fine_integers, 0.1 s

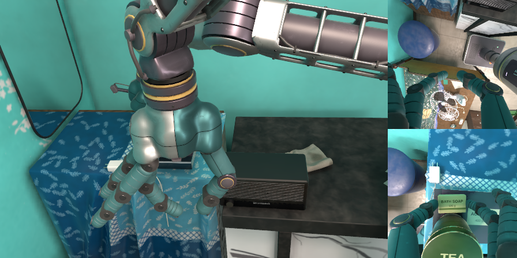R 872 -548 1054, 26 -2 -96, 9 -99 5, 80, tips 0 -56 232, 37 125 232, 0 52 234, -37 128 231. L 587 -26 1271, -1 0 -100, -98 -18 1, 25, tips 0 28 232, 37 -164 207, 0 -26 234, -37 -164 207. Camera 444 443 1770, 20 -81 -56, -98 -17 -10
87217,-54755,105416,30760,1535,4094,7972,0,-5595,23181,3685,12499,23184,0,5207,23442,-3685,12798,23080,58677,-2577,127055,24103,-20073,-100,2546,0,2797,23156,3685,-16410,20684,0,-2579,23444,-3685,-16412,20682

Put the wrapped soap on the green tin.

87471,-54668,110682,30766,1541,4034,6473,0,-4673,23066,3685,12459,23202,0,3791,23223,-3685,12490,23247,58654,-2556,127072,24107,-20071,-84,2551,0,2816,23152,3685,-16415,20691,0,-2590,23438,-3685,-16499,20653
